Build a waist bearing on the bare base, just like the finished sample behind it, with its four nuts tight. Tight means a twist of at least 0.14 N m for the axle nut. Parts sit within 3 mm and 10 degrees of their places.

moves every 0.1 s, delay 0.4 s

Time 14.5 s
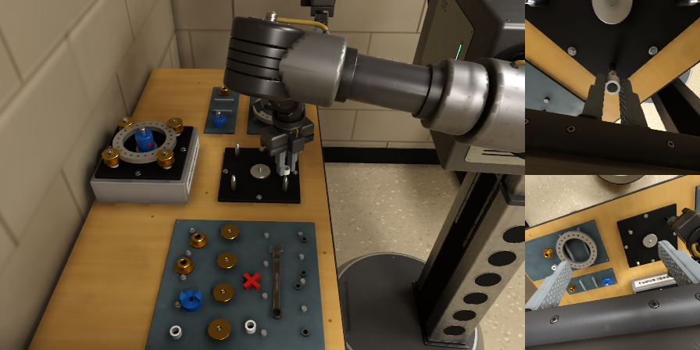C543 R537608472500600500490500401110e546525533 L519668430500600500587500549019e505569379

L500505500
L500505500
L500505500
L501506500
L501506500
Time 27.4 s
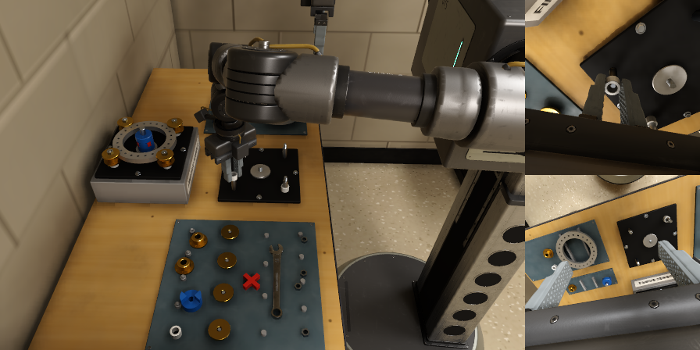C543 R537608472500600500490500401110e545525533 L488673431500600500577500563018e505579379

L500506500
L500506500
L500505499
L500505499
L500506499
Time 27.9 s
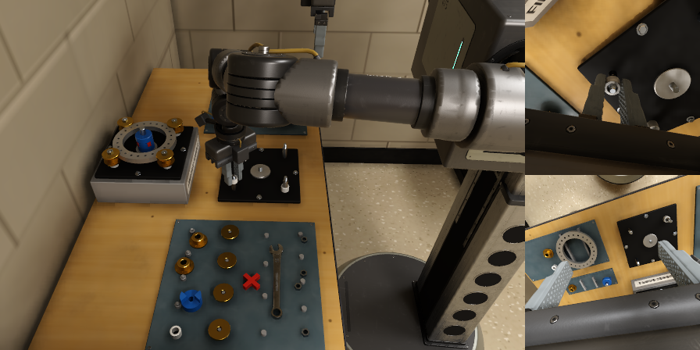C543 R537608472500600500490500401110e545525533 L488676431500600500578500563018e505581379

L500507500
L500507500
L500506500
L500505500
L500504500
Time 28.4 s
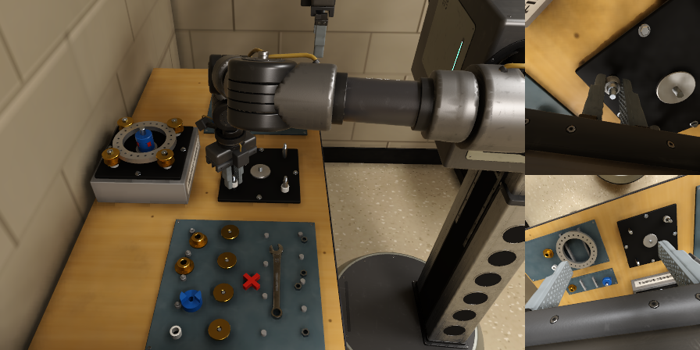C543 R537608472500600500490500401110e545525533 L488679431500600500577500563018e505583380

L500504500
L500504500
L500503500
hold
hold
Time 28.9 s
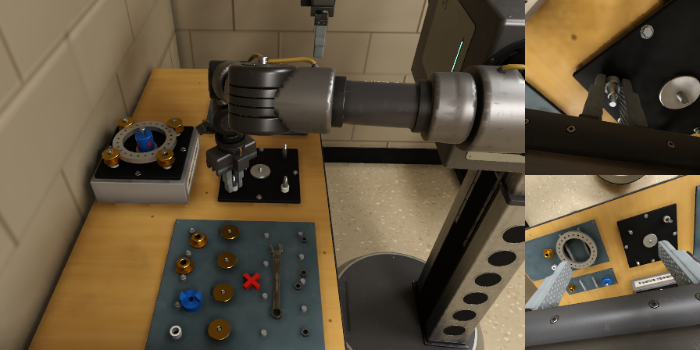C543 R537608472500600500490500401110e545525533 L488682431500600500577500563018e505585380

L499500500
hold
hold
hold
L500500500
hold
